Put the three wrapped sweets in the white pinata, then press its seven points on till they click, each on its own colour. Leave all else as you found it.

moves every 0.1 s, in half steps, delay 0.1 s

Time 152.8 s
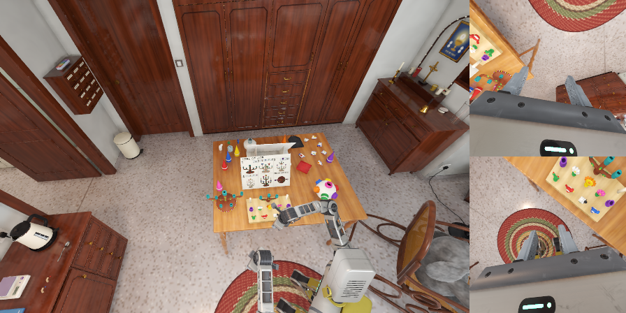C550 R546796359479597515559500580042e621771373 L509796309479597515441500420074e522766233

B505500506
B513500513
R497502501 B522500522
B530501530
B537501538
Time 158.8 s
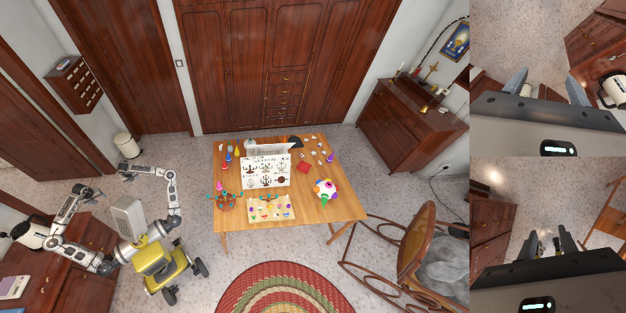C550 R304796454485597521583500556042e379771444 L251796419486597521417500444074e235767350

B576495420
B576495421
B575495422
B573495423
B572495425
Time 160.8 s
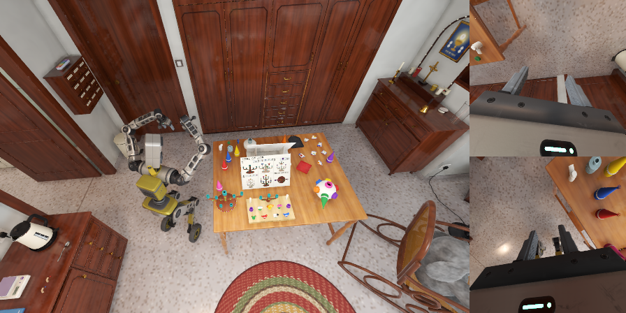C550 R400796563509597524593500463042e432771495 L342796587510597524407500537074e273767558

B530499468
B526499472
B523500476
B519500480
R497500501 B515500484
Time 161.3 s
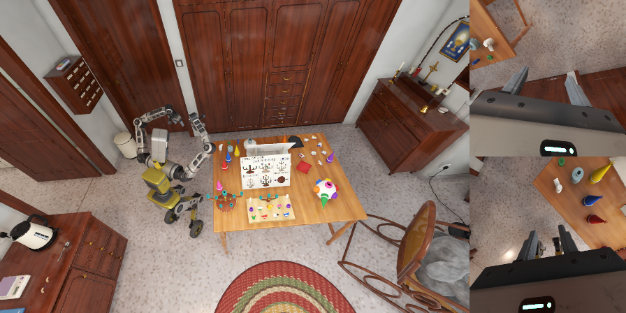C550 R416796568512597523588500453042e440771497 L361796598512597522412500547074e288767576

L498498499 B511500488
B508500492
L498500499
B501500496
R500498500 B500500490
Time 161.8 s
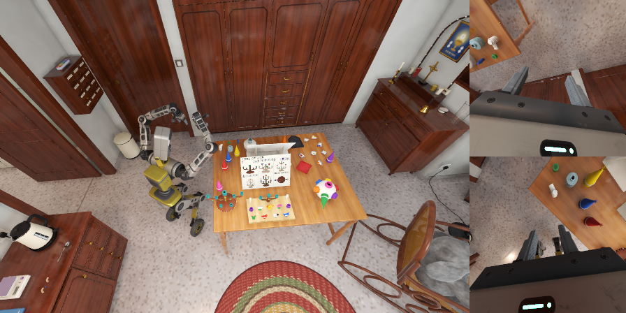C550 R420796569513597522587500450042e442771497 L366796601513597522413500550074e292767580

B500500481
B499500471
B499500462
R501500498 B499500454
R501500498 L503500499 B499500446
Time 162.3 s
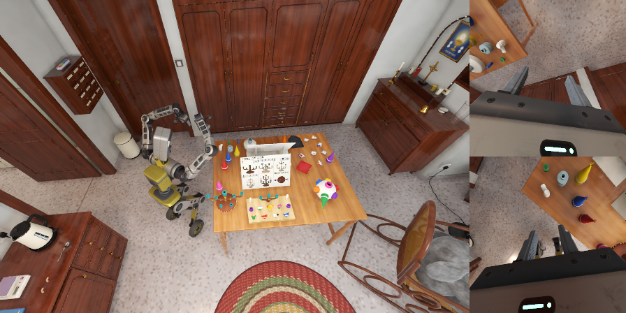C550 R428796560515597521581500442042e442771484 L377796597515597521419500558074e303767584

B499500439
R501500498 B499500433
B499500428
B499500424
B499500421
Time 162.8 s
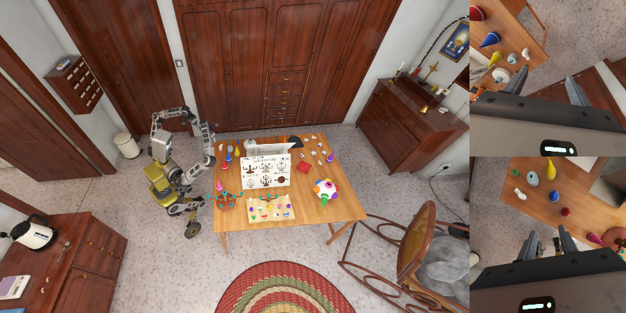C550 R443796535520597517565500424042e438771457 L403796583519597516435500576074e329767589

B498500418
B498500417
R499500497 B498500417
B499501419
B499501421
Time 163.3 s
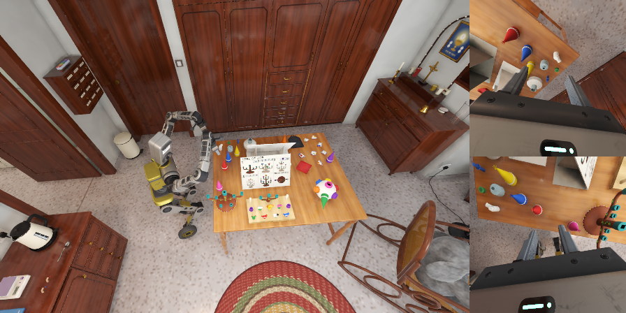C550 R452796503524597511542500409042e428771432 L426796560523597511459500591074e354767587

L500500500 B499500424
B498500428
R500500500 B498500434
B499500440
B499500447
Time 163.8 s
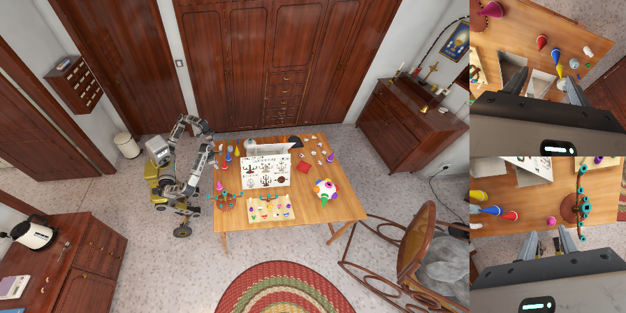C550 R452796470526597504515500401042e409771408 L443796532525597504485500599074e380767577

R502500501 B499500454
L499500502 B499500463
B500500472
R501500503 L501500503 B500500481
B500500490
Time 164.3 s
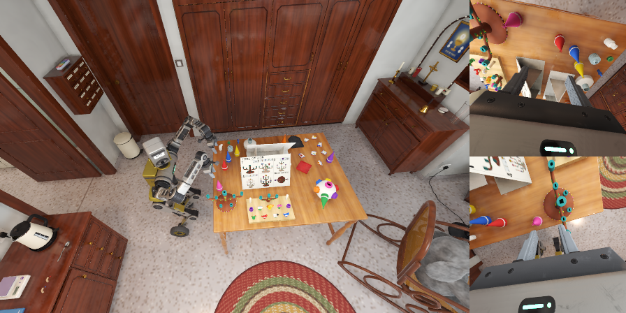C550 R447796451526597500498500400042e394771397 L449796514526597500502500600074e395767568

L499500502
R499500502
hold
L500500500
hold
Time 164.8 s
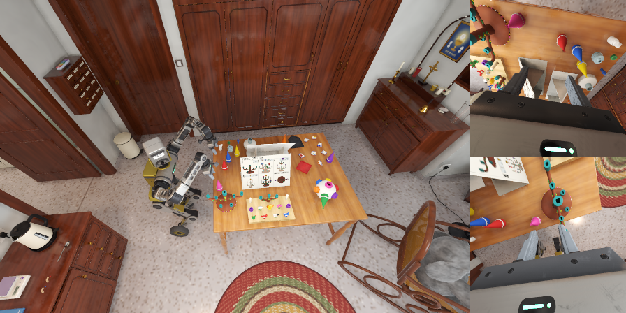C550 R447796450526597499497500400042e394771397 L449796513526597499503500600074e395767568

hold
R504518518500494496507 L506510506494494503500
R507538536500488491516 L511520513489486507504
R510556552500484488500 L518528522484480512500
R509564561501482487511 L521532524481476512500
R509570569503480483500 L523536525479474513500
